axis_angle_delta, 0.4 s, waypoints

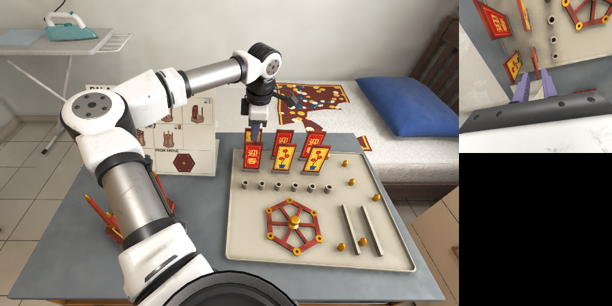R 756 -75 188, 0 1 -100, -100 6 0, 24. Base. Head 0 47. Camera 250 0 645, 68 0 -73, 0 -100 0

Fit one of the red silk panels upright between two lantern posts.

position: 0.0 -0.1 -5.7; rotation: -0.21 -0.24 -0.95 0.5
base: 0.0 0.0 0.0
